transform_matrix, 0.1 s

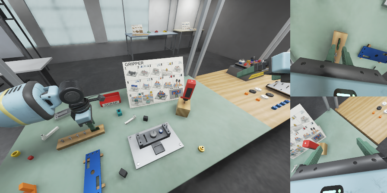R 517 -423 315, 71 -10 -70, -15 -99 0, 110. L 467 262 70, 0 0 -100, -91 -42 0, 22. Base. Head 0 40. Camera 191 0 488, 76 0 -64, 0 -100 0
right matrix: 0.691 -0.146 0.708 0.517 -0.105 -0.989 -0.102 -0.423 0.715 -0.003 -0.699 0.315; gripper: 0.110
left matrix: 0.420 -0.907 -0.002 0.467 -0.907 -0.420 -0.001 0.262 0.000 0.002 -1.000 0.070; gripper: 0.022
base: 0.000 0.000 0.000
head: -0.001 0.701

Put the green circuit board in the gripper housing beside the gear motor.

right matrix: 0.692 -0.146 0.707 0.517 -0.104 -0.989 -0.102 -0.423 0.715 -0.003 -0.699 0.315
left matrix: 0.420 -0.907 -0.001 0.468 -0.907 -0.420 0.000 0.263 -0.001 0.001 -1.000 0.050
head: 0.001 0.702
